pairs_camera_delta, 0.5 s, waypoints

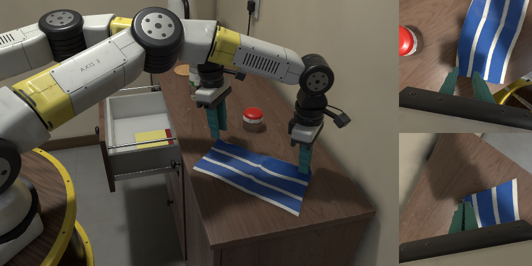R 273 89 915, 8 83 55, -52 50 -69, 2. L 56 -9 1005, 14 84 52, -53 51 -68, 32. Camera 884, 0 -80 -60

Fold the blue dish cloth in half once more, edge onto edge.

R: position x=+0 y=+0 z=+0 grip=-2 | L: position x=-4 y=-15 z=-11 rotation rx=+0.1 ry=-0.1 rz=-0.2
